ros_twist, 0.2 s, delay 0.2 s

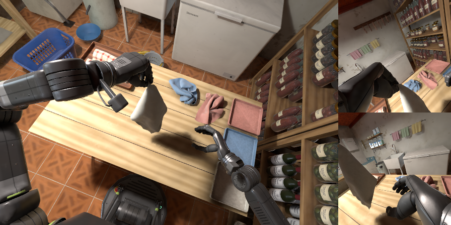R 459 -157 221, -2 83 -56, 99 10 12, 48, tips 15 15 124, 21 79 125, 4 78 125, -13 79 122, -27 80 109. L 498 66 440, 26 -30 -92, -91 25 -34, 0, tips 14 -40 125, 17 -52 126, 4 -48 126, -13 -47 122, -27 -49 109. Base. Camera 251 -48 858, 39 5 -92, 34 -93 9

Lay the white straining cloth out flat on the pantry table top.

right_twist: {linear: {x: 0.035, y: 0.023, z: -0.011}, angular: {x: 0.26, y: 0.08, z: 0.04}}
right_gripper: {position: 0.049}
right_thumb: {thumb_x: 0.000, thumb_y: 0.000, thumb_z: 0.000}
right_index: {index_x: 0.000, index_y: 0.000, index_z: 0.000}
right_middle: {middle_x: 0.000, middle_y: 0.000, middle_z: 0.000}
right_ring: {ring_x: 0.000, ring_y: 0.000, ring_z: 0.000}
right_little: {little_x: 0.000, little_y: 0.000, little_z: 0.000}
left_twist: {linear: {x: -0.008, y: 0.003, z: 0.002}, angular: {x: 0.00, y: 0.00, z: -0.41}}
left_gripper: {position: 0.000}
left_thumb: {thumb_x: 0.000, thumb_y: 0.000, thumb_z: 0.000}
left_index: {index_x: 0.000, index_y: 0.000, index_z: 0.000}
left_middle: {middle_x: 0.000, middle_y: 0.000, middle_z: 0.000}
left_ring: {ring_x: 0.000, ring_y: 0.000, ring_z: 0.000}
left_little: {little_x: 0.000, little_y: 0.000, little_z: 0.000}
cmd_vel: {linear: {x: 0.000, y: 0.000}, angular: {z: 0.00}}
